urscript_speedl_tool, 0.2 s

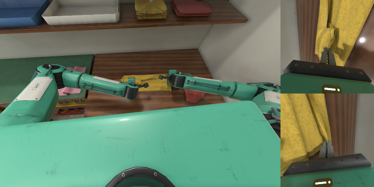R 217 609 459, -4 71 70, -5 -70 71, 3. L -57 598 383, -4 71 71, 5 71 -70, 3. Base. Camera 1397, 0 89 45, 100 0 0

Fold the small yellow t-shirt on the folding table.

speedl(in_tool([0.000, 0.000, 0.000, 0.00, 0.00, 0.00]), a=5) # right
rq_move(255) # right
speedl(in_tool([-0.001, 0.000, 0.006, 0.00, 0.00, 0.00]), a=5) # left
rq_move(253) # left
set_base([0.000, 0.000, 0.00])
